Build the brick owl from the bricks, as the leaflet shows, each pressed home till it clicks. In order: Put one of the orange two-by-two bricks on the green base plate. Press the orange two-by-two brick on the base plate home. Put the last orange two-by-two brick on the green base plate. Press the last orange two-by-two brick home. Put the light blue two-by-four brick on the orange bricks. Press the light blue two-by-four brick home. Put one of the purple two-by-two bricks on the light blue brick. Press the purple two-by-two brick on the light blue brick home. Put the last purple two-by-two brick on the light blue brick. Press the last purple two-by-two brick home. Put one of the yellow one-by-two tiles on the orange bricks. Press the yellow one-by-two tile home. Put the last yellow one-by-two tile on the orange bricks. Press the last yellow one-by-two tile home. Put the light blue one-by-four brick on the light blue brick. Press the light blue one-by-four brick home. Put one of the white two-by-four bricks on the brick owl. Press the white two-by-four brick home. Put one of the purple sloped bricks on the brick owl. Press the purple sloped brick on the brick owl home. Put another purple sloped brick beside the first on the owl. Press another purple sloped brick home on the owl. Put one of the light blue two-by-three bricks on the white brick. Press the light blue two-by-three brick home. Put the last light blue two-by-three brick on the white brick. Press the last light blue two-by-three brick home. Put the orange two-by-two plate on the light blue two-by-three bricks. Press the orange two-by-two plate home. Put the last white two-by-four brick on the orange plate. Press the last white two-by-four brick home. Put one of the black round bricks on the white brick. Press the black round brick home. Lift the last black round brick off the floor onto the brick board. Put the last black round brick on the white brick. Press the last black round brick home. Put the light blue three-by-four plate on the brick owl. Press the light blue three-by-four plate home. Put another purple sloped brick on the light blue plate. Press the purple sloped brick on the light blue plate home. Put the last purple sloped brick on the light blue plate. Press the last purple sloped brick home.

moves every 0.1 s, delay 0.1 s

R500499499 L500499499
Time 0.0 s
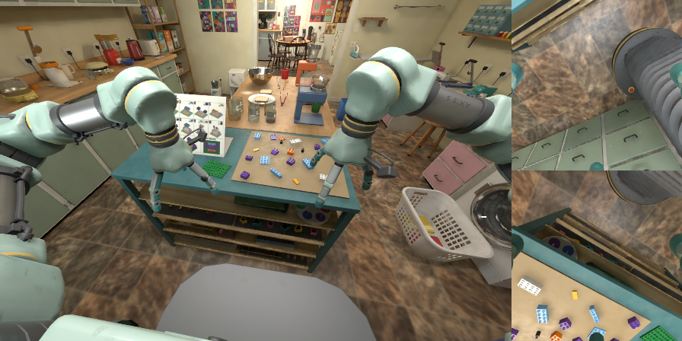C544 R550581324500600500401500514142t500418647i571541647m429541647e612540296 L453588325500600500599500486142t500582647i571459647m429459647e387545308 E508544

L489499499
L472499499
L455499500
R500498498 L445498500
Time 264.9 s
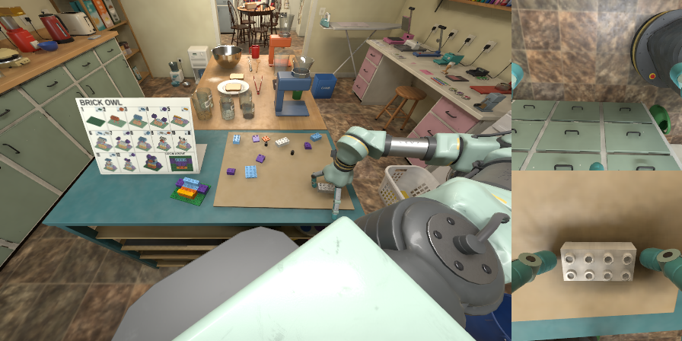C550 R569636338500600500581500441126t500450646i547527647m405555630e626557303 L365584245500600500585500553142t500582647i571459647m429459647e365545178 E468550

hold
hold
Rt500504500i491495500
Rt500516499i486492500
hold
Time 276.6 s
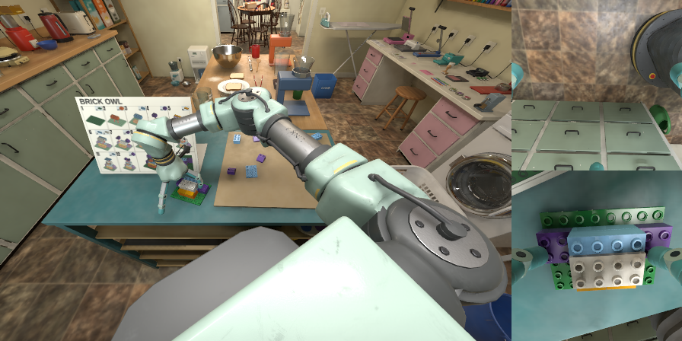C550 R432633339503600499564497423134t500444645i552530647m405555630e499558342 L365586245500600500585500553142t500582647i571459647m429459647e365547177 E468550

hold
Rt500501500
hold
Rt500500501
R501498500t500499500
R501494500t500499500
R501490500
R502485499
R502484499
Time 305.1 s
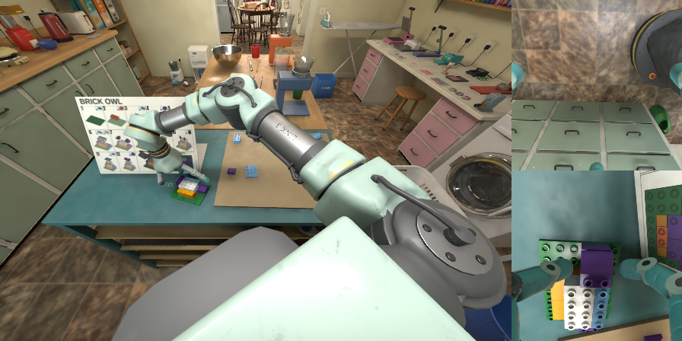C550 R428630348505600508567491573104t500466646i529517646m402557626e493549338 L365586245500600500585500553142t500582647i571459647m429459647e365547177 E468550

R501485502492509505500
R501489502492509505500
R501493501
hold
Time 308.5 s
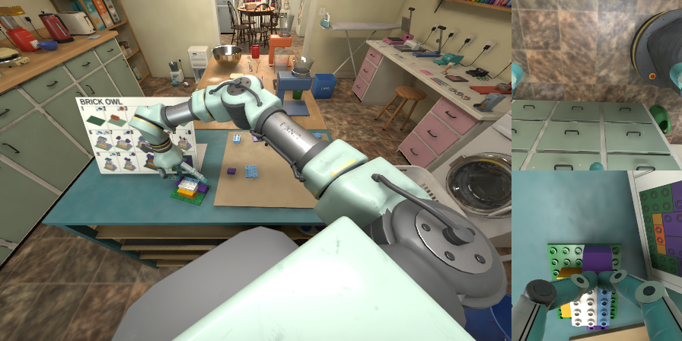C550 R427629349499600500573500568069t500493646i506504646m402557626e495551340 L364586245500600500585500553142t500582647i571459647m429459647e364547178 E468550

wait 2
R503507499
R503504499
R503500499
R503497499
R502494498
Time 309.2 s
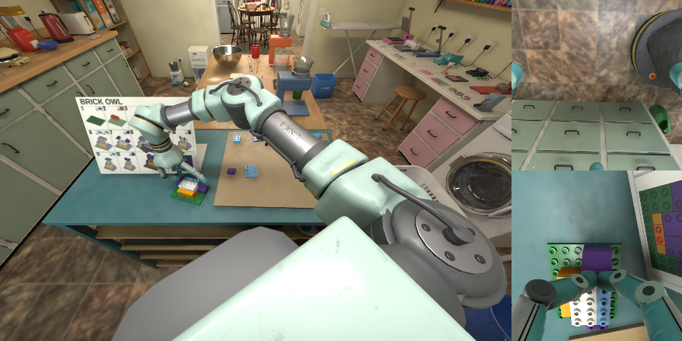C550 R427629349500600500573500568070t500492646i506504646m402557626e495551340 L364586245500600500585500553142t500582647i571459647m429459647e364547178 E468550

R502491498t500501500i501501500
R503485498t500501500
R505481498
R506478498i499500500
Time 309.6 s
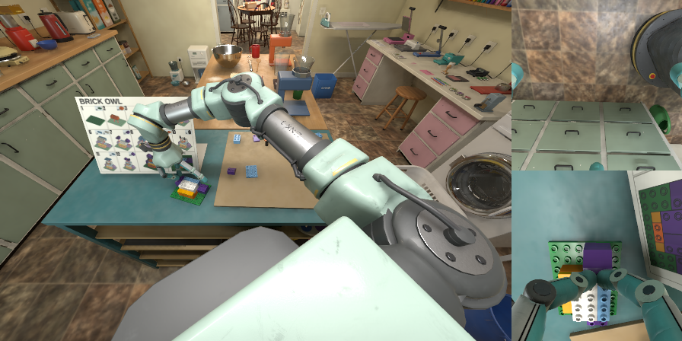C550 R427628347500600500572500569071t500492647i508505647m402557626e496550340 L366588242500600500584500554142t500582647i571459647m429459647e367549175 E468550

R507478498
R506477497
R506479497
R504483498
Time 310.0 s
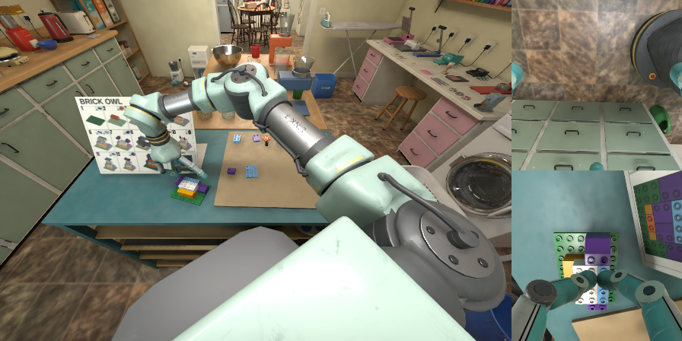C550 R429620348500600500573500568071t500492647i507505647m402557626e498543341 L365586245500600500585500553142t500582647i571459647m429459647e365547177 E468550

hold
hold
hold
hold
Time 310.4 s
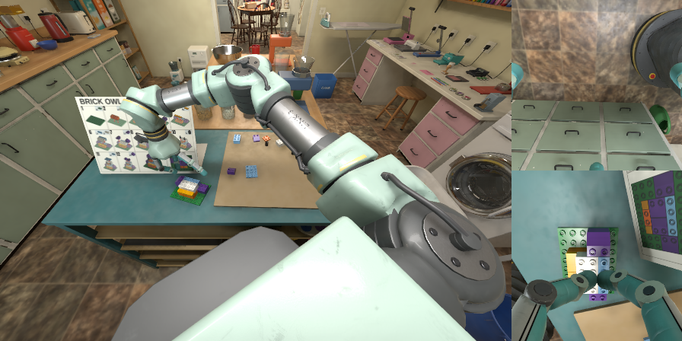C550 R429617347500600500573500568071t500492647i507505647m402557626e498542341 L365586245500600500585500553142t500582647i571459647m429459647e365547177 E468550

Rt500492499i507503500
hold
Rt500492498i507504499
Rt500489500i506504499
Rt500487501i506504499
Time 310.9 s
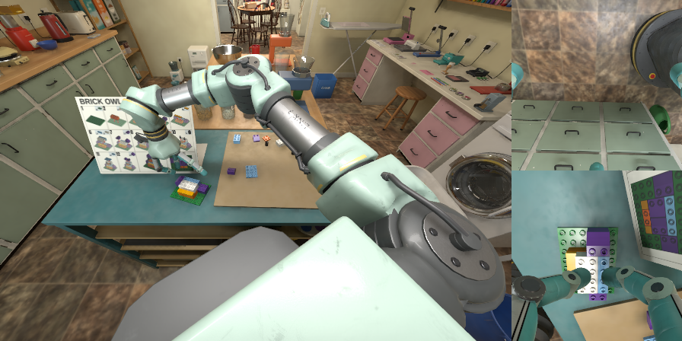C550 R429617347500600500573500568081t500483645i514508646m402557626e498542341 L365586244500600500585500553142t500582647i571459647m429459647e365547177 E468550

Rt500485501i508505500
Ri509505500
Rt500495500i510506501
Ri508504501
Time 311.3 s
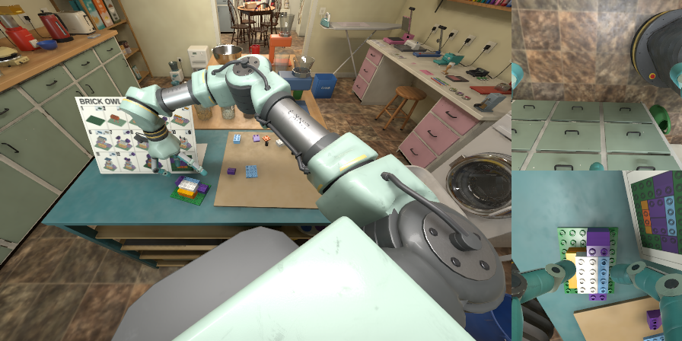C550 R429617347500600500573500568099t500467647i523513646m402557626e498542341 L365586245500600500585500553142t500582647i571459647m429459647e365547177 E468550

hold
hold
R509499502500506500500
R516499504500512500500
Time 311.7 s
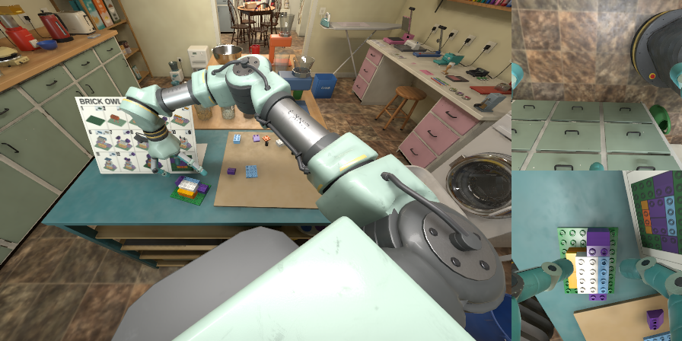C550 R429617347500600500573500568104t500466647i529517647m402557626e499542341 L365586245500600500585500553142t500582647i571459647m429459647e365547177 E468550

R522500507500518500500
R525500507500521501500
R526500507500522500500
R527500507500523500500e523505511
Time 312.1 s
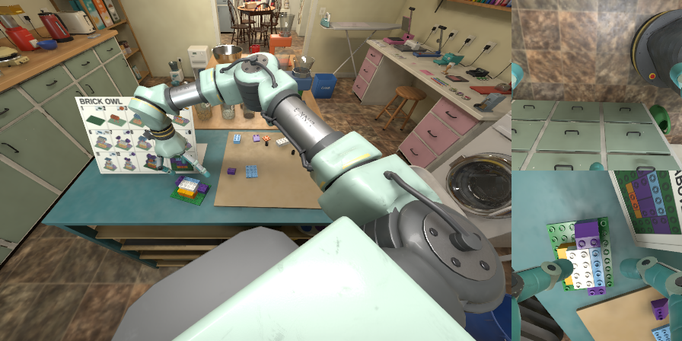C550 R436617350500600500585500553104t500466647i529517647m402557626e506542345 L365586245500600500585500553142t500582647i571459647m429459647e365547177 E468550

R526500507500523500500
R527500507500523500500
R527500507500522500500
R527500507500522500500
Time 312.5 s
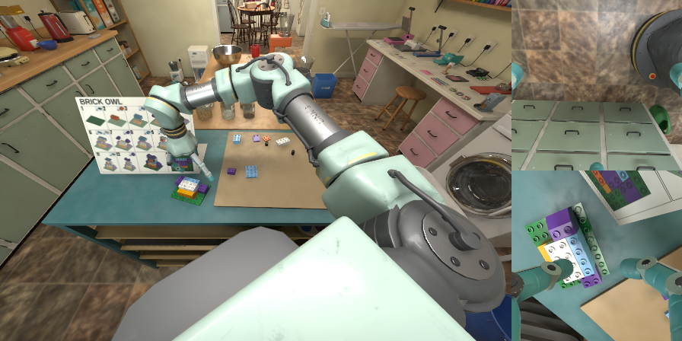C550 R443618352500600500595500531104t500466647i529517647m402557626e513543348 L364587245500600500585500553142t500582647i571459647m429459647e365547177 E468550

R527500507500522500500
R526500508500522500500
R526500508500523500500
R526501508500523500500
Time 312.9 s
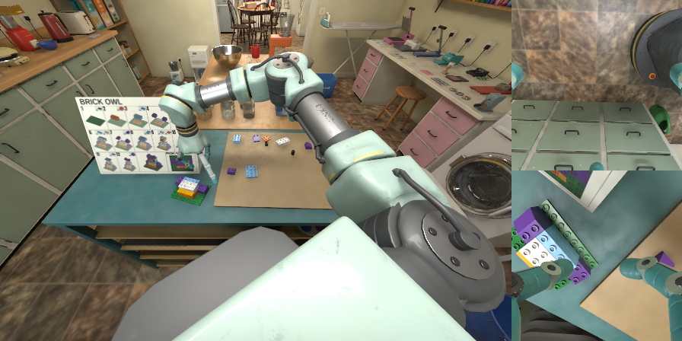C550 R451620354500600500600500509104t500466647i529517647m402557626e521545350 L366588242500600500584500554142t500582647i571459647m429459647e367549175 E468550

R526501507500523500500
R527501507500522500500
R526500507500522500500
R526500506500522500500
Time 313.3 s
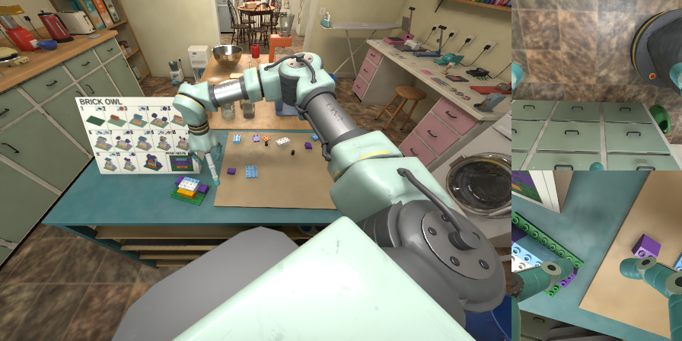C550 R459621356500600500599500484104t500466647i529517647m402557626e529546352 L366588242500600500584500554142t500582647i571459647m429459647e367549175 E468550

R526500507500522500500
R527501507500522500500
R527501507500523500500
R526502506500522500500
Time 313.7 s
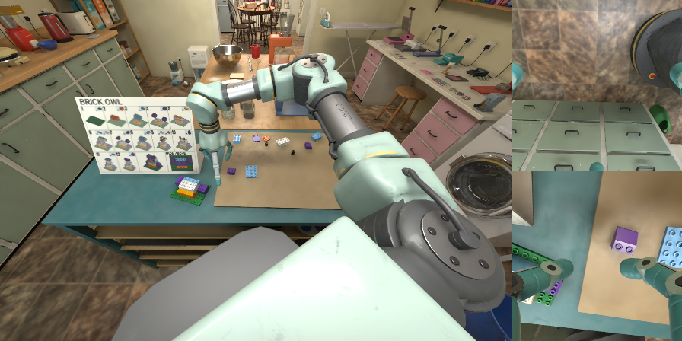C550 R466621359500600500592500461104t500466647i529517647m402557626e536547353 L366588242500600500584500554142t500582647i571459647m429459647e367549175 E468550

R522508505500519500500
R517515504500514500500
R511521502
R506521501
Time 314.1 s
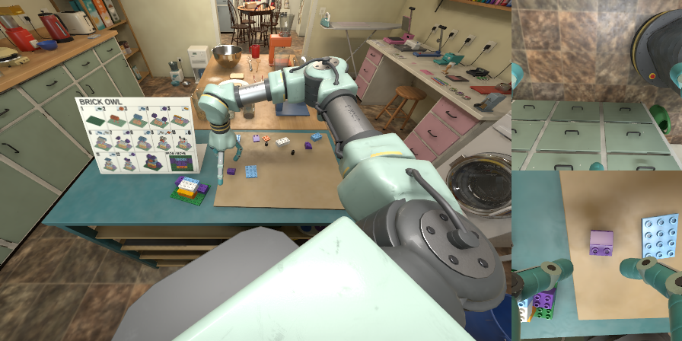C550 R472624360500600500582500443104t500466647i529517647m402557626e541550354 L366588242500600500584500554142t500582647i571459647m429459647e367549174 E468550

R503516500
hold
hold
hold
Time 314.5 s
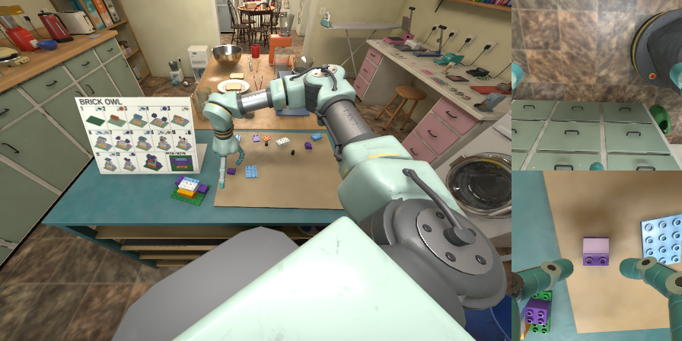C550 R473629361500600500581500442104t500466647i529517647m402557626e541552354 L366589242500600500584500554142t500582647i571459647m429459647e367549174 E468550

hold
R501508499500501500500
R500516499
R500519499
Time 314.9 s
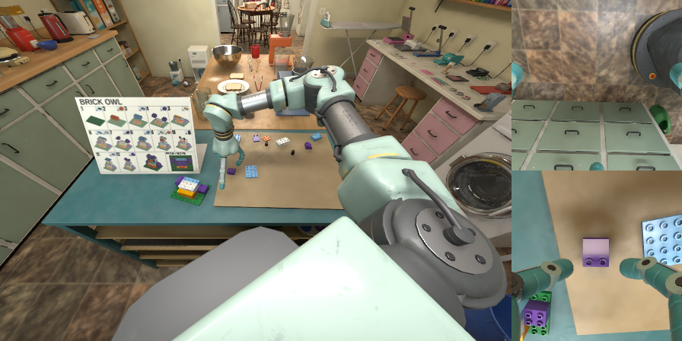C550 R473630361500600500580500440104t500466647i529517647m402557626e541552354 L364587244500600500585500553142t500582647i571459647m429459647e364547177 E468550

R500517500
R501514500
R501512500
R501511500
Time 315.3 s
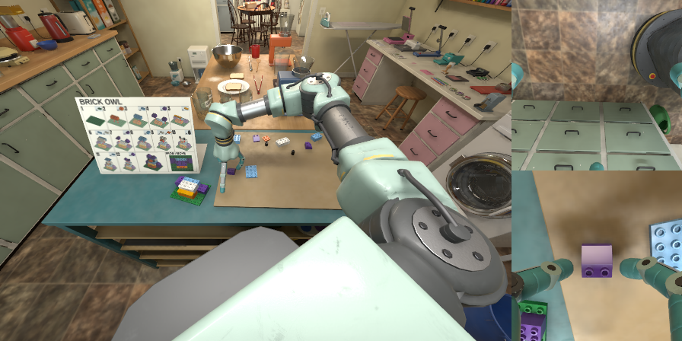C550 R473637361500600500581500441104t500466647i529517647m402557626e540557354 L366589242500600500584500554142t500582647i571459647m429459647e367549174 E468550

R501511500
hold
hold
R501501499
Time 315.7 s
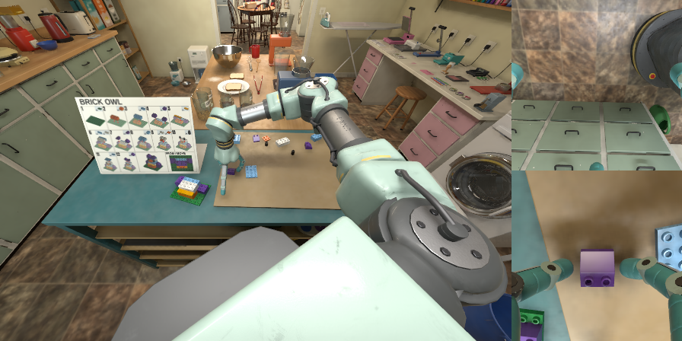C550 R473640361500600500581500441104t500466647i529517647m402557626e540559354 L366588242500600500584500554142t500582647i571459647m429459647e367549174 E468550

hold
hold
hold
Rt500509500i491495500
Ri493496501
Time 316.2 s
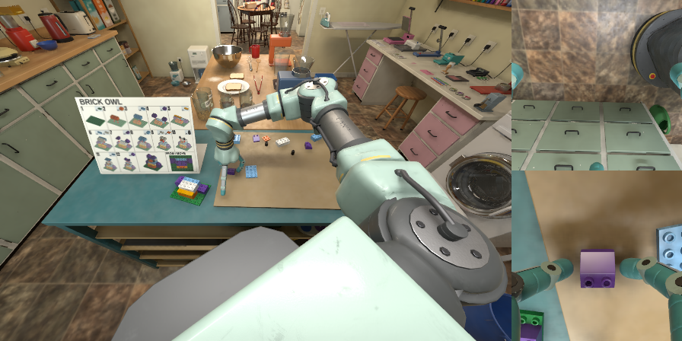C550 R473640361500600500581500441104t500467647i529516647m402557626e540559354 L366588242500600500584500554142t500582647i571459647m429459647e367549174 E468550

Ri492496501
Ri491495499
Rt500504499i491495499
Rt500507498i491494498
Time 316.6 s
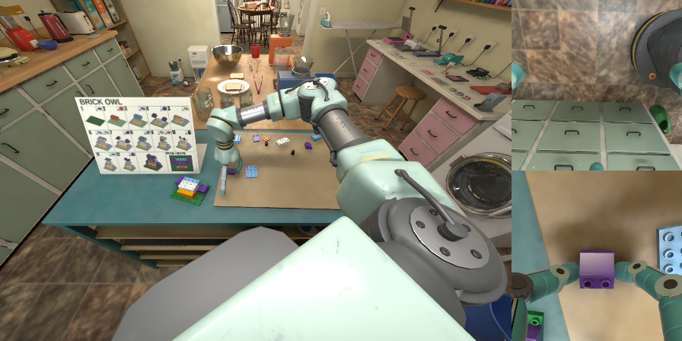C550 R473640361500600500581500441093t500474647i520513648m402557626e540559354 L366588242500600500584500554142t500582647i571459647m429459647e367549174 E468550

Rt500509496i491492497
R502499500t500511496
Rt500511496
hold
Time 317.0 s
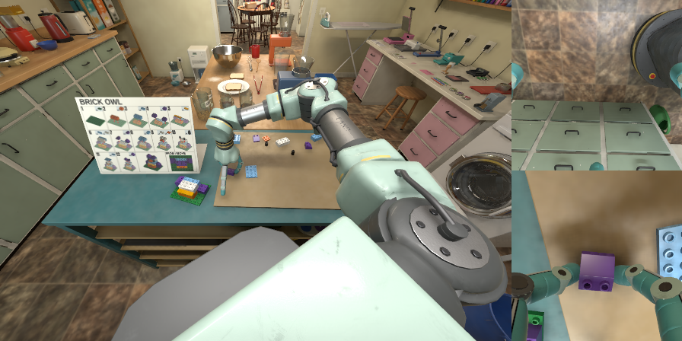C550 R473640361500600500581500441091t500476646i518514649m402557626e540559354 L366589242500600500584500554142t500582647i571459647m429459647e367549175 E468550

hold
R502497499
R502495499
R502492499
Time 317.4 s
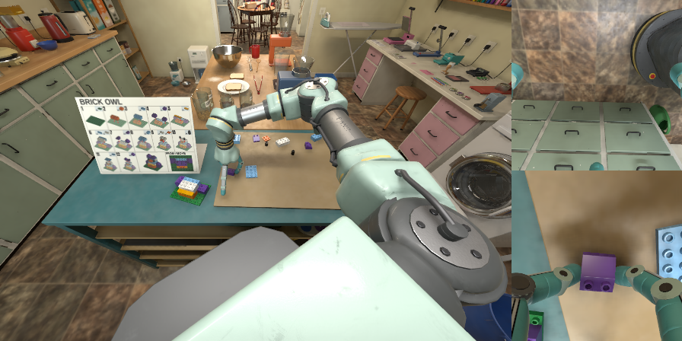C550 R473638361500600500580500440091t500477646i518515649m402557626e540557353 L364587244500600500585500553142t500582647i571459647m429459647e364547177 E468550

R501488499
R501485500
R501481500
R502479500
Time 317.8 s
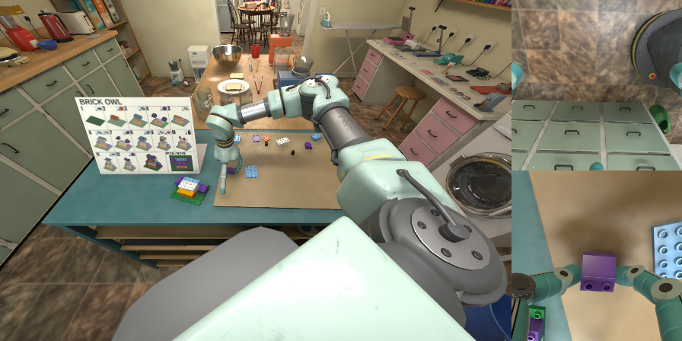C550 R473636361500600500581500441091t500477646i518515649m402557626e540556354 L366588242500600500584500554142t500582647i571459647m429459647e367549174 E468550

R502478499
R502483499
hold
hold
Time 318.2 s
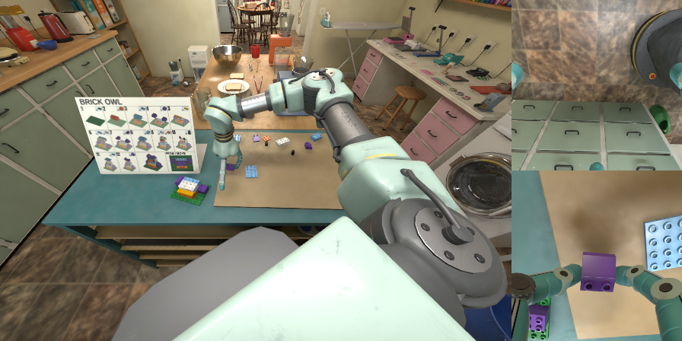C550 R473631360500600500581500441091t500477646i518515649m402557626e541553354 L366588242500600500584500554142t500582647i571459647m429459647e367549174 E468550

hold
hold
R497498497500507500500
R494497494499513500500
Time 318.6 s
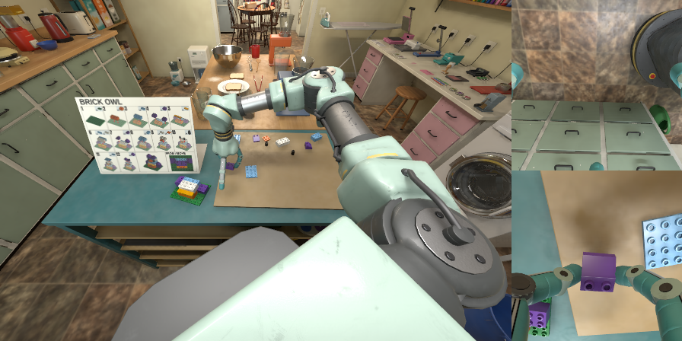C550 R473630360500600500580500440091t500477646i518515649m402557626e541553354 L366588242500600500584500554142t500582647i571459647m429459647e367549174 E468550

R490496492499519500500
R489496492499521500500
R489495492499521500500
R489495491499521500500
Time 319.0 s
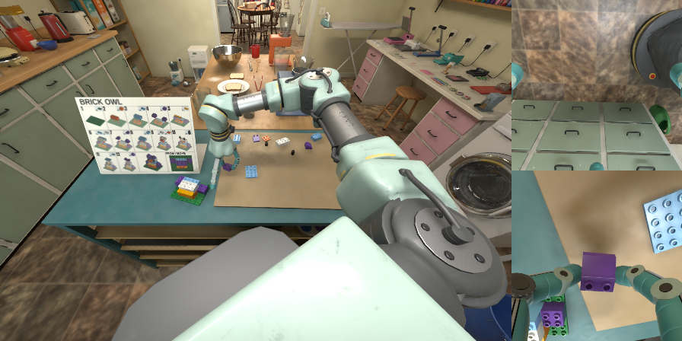C550 R469629358500600499566499425091t500477646i518515649m402557626e538554354 L366589242500600500584500554142t500582647i571459647m429459647e367549174 E468550

R489496491499522500500
R489496490499522500500
R489496491499522500500
R489495491499522500500
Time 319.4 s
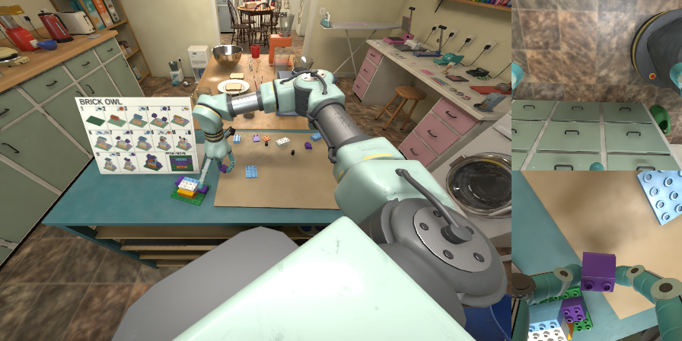C550 R466628355500600498546498411091t500477646i518515649m402557626e535555354 L366588242500600500584500554142t500582647i571459647m429459647e367549175 E468550

R489495491499522500500
R489495491499521500500
R489496491499521500500
R489496492499521500500
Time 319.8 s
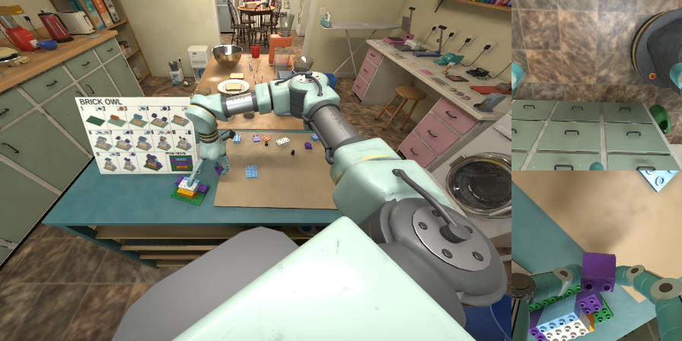C550 R462627353500600497524497403091t500477646i518515649m402557626e532556353 L366589242500600500584500554142t500582647i571459647m429459647e367549175 E468550

R489497491499522500500
R489498491499522500500
R489499491499522500500
R489498491499521500500
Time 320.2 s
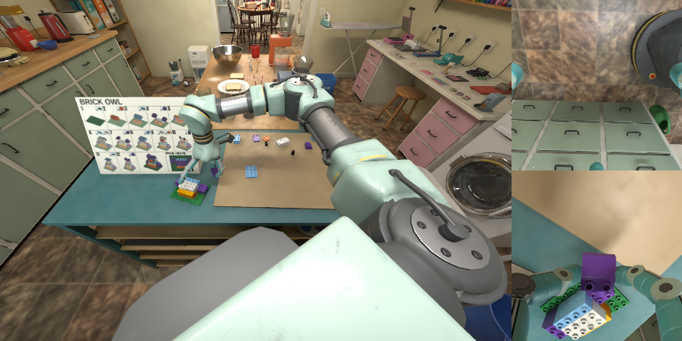C550 R458627350499600496500496400091t500477646i518515649m402557626e528557353 L366589242500600500584500554142t500582647i571459647m429459647e367549175 E468550

R489498491499521500500
R489498491499521500500
R489499491499522500500
R489499491499522500500
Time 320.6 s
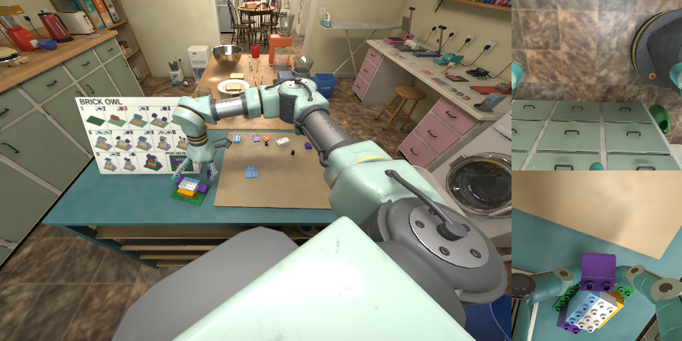C550 R454627347498600495477495403091t500477646i518515649m402557626e525559352 L366589242500600500584500554142t500582647i571459647m429459647e367549175 E468550

R490499491499522500500
R490499491499522500500
R490499491499522500500
R490500491499521500500
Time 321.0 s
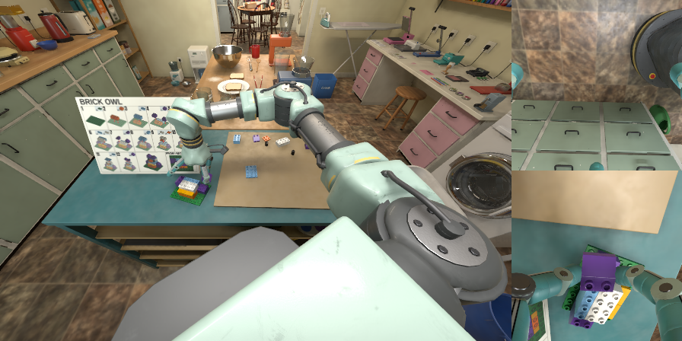C550 R450627344497600494455494411091t500477646i518515649m402557626e522561351 L366588242500600500584500554142t500582647i571459647m429459647e367549175 E468550

R490503492499520500500
R492507493499518500500
R495512495
R498515496500507501500
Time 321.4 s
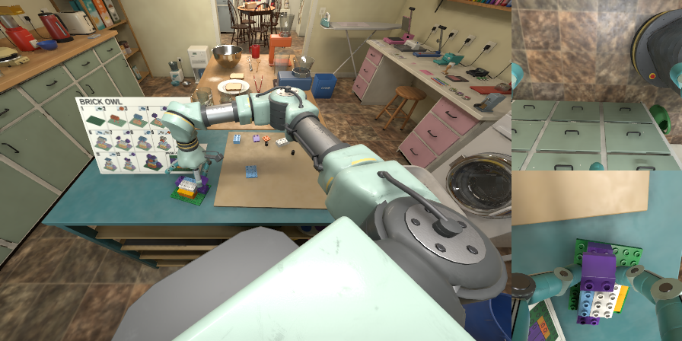C550 R447627343497600494437493423091t500477646i518515649m402557626e520562350 L364587244500600500585500553142t500582647i571459647m429459647e364547177 E468550

R500512498
hold
hold
R501500499500500500500
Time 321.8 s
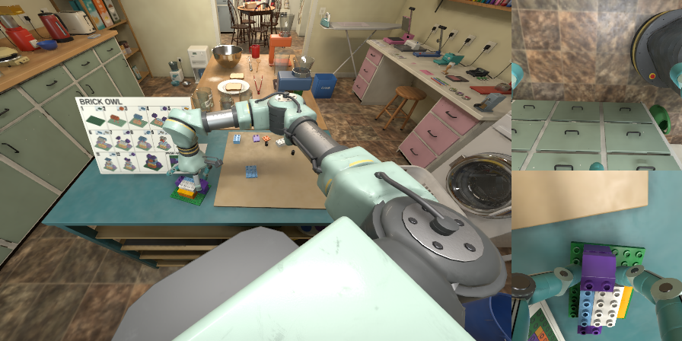C550 R447632342496600494436493424091t500477646i518515649m402557626e520566350 L366588242500600500584500554142t500582647i571459647m429459647e367549175 E468550

hold
hold
hold
R501500500
R500501500
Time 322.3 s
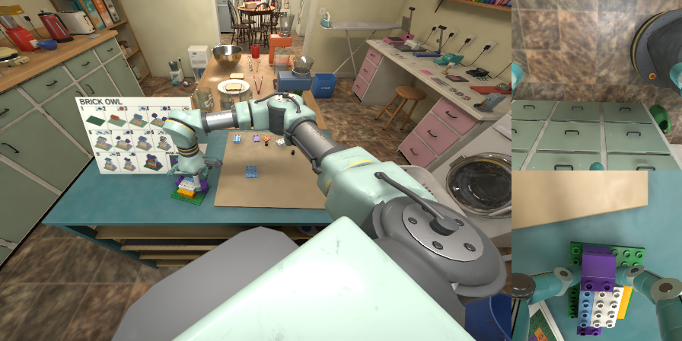C550 R447630343496600494435493425091t500477646i518515649m402557626e520565350 L364587244500600500585500553142t500582647i571459647m429459647e364547177 E468550

R499503500500500499500
R499503500
R499503500
R499503501
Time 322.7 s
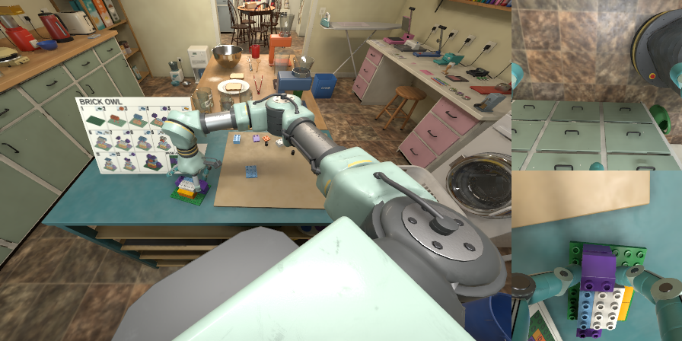C550 R446632343497600494435493425091t500477646i518515649m402557626e518565349 L364587244500600500585500553142t500582647i571459647m429459647e364547177 E468550

R500502500499499500500
hold
hold
R501499499500500500500
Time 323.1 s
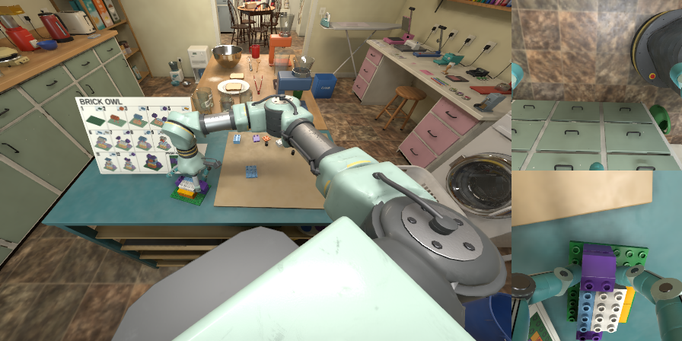C550 R446632343497600493435493424091t500477646i518515649m402557626e518566349 L364587244500600500585500553142t500582647i571459647m429459647e364547177 E468550

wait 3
R502499500501500500500
R502499501
R502499501501501500500
hold
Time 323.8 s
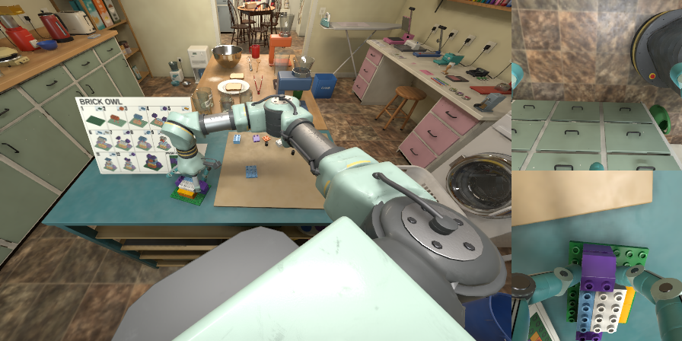C550 R446633343497600494435494424091t500477646i518515649m402557626e518566349 L364587244500600500585500553142t500582647i571459647m429459647e364547177 E468550

R501499500
hold
R501500499
hold
R502501500
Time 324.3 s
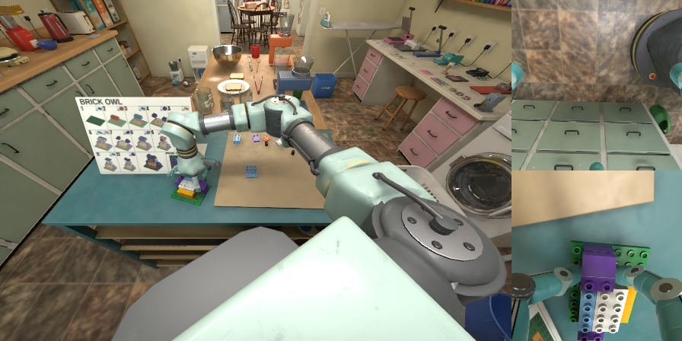C550 R446633343497600494434494425091t500477646i518515649m402557626e518566349 L364587244500600500585500553142t500582647i571459647m429459647e364547177 E468550

hold
hold
hold
hold
